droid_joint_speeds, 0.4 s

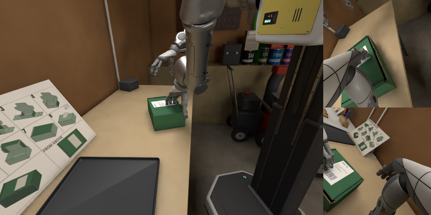R joints 52 96 -104 121 -43 -20 127, 478 -375 1043, 19 7 -98, 92 34 20, 104, tips 9 -10 133, 25 113 135, 6 112 135, -11 113 131. L joints 89 18 -130 102 11 -17 82, 455 -97 926, 2 14 -99, -11 99 13, 104, tips 6 39 115, 23 -149 107, 4 -151 105, -18 -148 108. Torso joints 911. Camera 636 527 1263, -14 -89 -43, -98 17 -4

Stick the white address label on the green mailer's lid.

[0.00, 0.00, 0.00, 0.00, 0.00, 0.00, 0.00, 0.00, 0.000, 0.000, 0.000, 0.000, 0.000, 0.000, 0.000, 0.000, 0.000, 0.000, 0.000, 0.000, 0.00, 0.05, -0.01, -0.03, 0.00, 0.06, -0.03, 0.01, 0.000, 0.000, 0.000, 0.000, 0.000, 0.000, 0.000, 0.000, 0.000, 0.000, 0.000, 0.000, 0.000]
